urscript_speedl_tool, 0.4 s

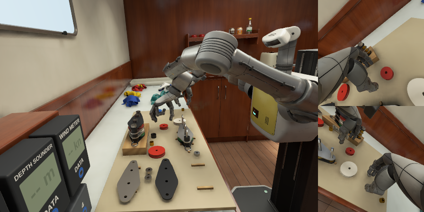R 127 344 1045, 0 100 0, -100 0 0, 34, tips 14 25 134, 26 75 136, 7 76 135, -11 43 71. L 0 365 879, 1 100 0, 100 -1 -1, 62, tips 12 -12 134, 25 -90 136, 7 -90 135, -11 -43 72. Base. Camera 1269, -2 32 95, 100 6 0

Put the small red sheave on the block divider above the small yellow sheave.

speedl(in_tool([-0.238, -0.018, 0.023, 0.00, 0.00, 0.00]), a=5) # right
rq_move(173) # right
set_thumb([0.000, 0.000, 0.000]) # right
set_index([0.000, 0.000, 0.000]) # right
set_middle([0.000, 0.000, 0.000]) # right
set_ring([0.000, 0.000, 0.000]) # right
speedl(in_tool([0.071, 0.002, 0.006, 0.00, 0.00, 0.00]), a=5) # left
rq_move(104) # left
set_thumb([0.000, 0.000, 0.000]) # left
set_index([0.000, 0.000, 0.000]) # left
set_middle([0.000, 0.000, 0.000]) # left
set_ring([0.000, 0.000, 0.000]) # left
set_base([0.000, 0.000, 0.000])
